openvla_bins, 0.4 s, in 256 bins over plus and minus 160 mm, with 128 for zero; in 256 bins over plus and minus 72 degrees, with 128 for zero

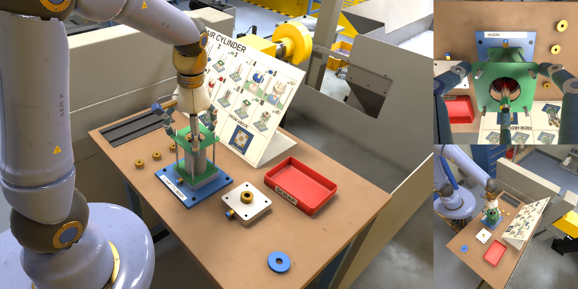R -61 -22 799, -3 77 64, -18 -63 76, 106, tips 0 -63 147, 52 30 148, -53 30 147. Base. Camera 646, 3 -77 -64

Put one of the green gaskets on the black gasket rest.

128 124 125 128 128 128 164 128 128 128 128 128 128 128 128 128 128 128 128
